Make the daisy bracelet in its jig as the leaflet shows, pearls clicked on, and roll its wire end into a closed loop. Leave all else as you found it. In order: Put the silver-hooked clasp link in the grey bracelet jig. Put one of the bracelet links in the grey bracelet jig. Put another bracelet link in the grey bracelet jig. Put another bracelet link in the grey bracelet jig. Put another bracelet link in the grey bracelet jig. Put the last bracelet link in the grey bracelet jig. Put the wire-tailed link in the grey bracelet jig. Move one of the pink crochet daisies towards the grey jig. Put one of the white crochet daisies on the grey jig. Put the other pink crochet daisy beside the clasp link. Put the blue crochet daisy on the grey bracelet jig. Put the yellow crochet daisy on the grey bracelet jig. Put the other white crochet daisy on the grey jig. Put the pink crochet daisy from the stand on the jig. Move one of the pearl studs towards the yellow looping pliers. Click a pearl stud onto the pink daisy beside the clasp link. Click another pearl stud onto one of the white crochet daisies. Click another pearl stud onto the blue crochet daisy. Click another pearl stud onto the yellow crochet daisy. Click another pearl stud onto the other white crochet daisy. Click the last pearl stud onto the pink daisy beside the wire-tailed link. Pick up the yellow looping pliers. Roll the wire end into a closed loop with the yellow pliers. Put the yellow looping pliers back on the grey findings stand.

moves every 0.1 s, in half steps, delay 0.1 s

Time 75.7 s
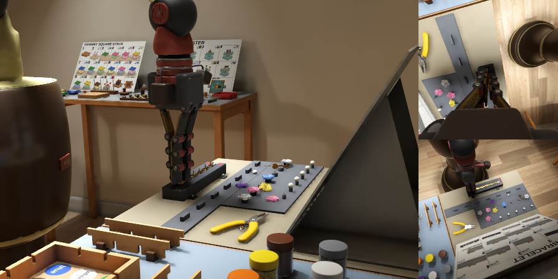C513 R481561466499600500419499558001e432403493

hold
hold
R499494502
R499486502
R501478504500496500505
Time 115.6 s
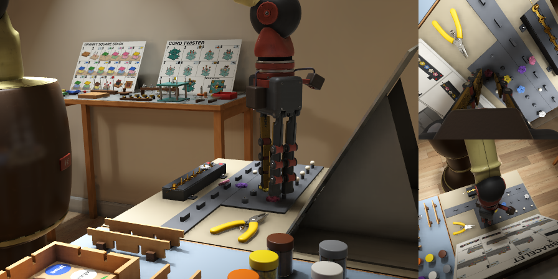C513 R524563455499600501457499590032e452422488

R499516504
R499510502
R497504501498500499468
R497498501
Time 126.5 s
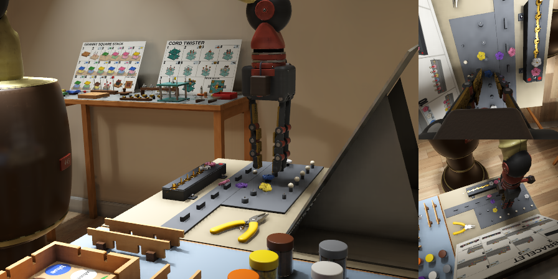C513 R524560482499600500414499551033e452416503

R498504499
R498514499
R498518499
R500516500
R498510499
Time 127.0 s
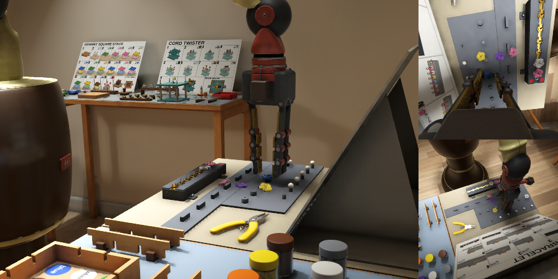C513 R524563482499600500414499551033e453418502

R496506501
R497500501500502500500
hold
R498498499500500500500
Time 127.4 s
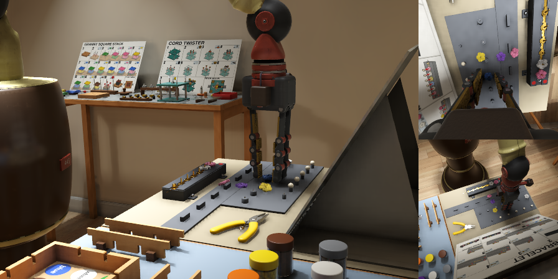C513 R524565482499600500414499552033e454419502

R498498499500500500467
R498496499500500500500
hold
hold
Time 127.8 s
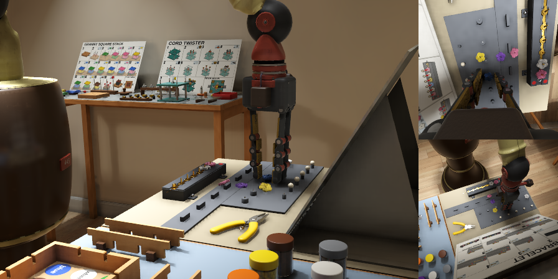C513 R524565482499600500415499552033e454419502

hold
hold
hold
hold
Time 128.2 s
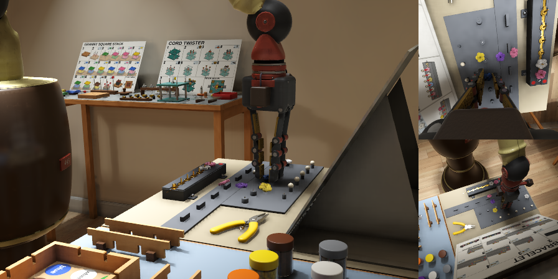C513 R524565482499600500414499552022e454419502

hold
hold
R500494500
R500482500
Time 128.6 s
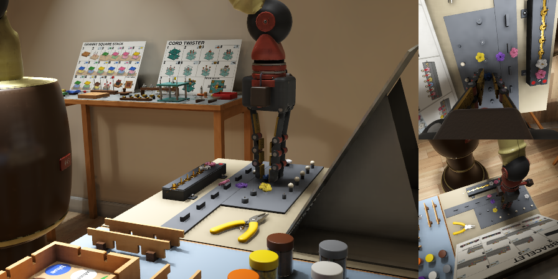C513 R524565482498600500414499552021e454419502

R498466499
R485462500
R464470501
R436474505500502500500
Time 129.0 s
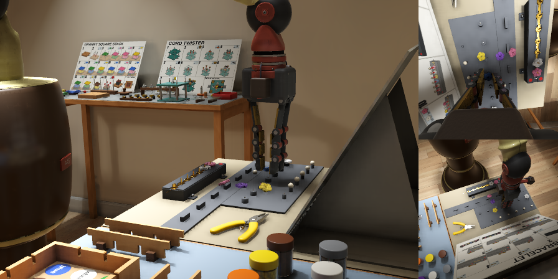C513 R523560482499600500414499552021e451415503

R414476506500504500500
R401482507499504502500
R402492505501504503500
R409502503501504503500
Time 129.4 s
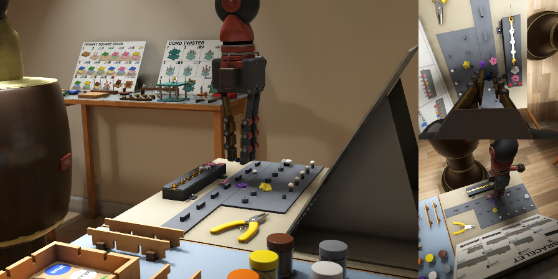C513 R510556483500600500415500553021e442406504

R418506499499504502500
R439504500
R460502500500502500500
R481502500
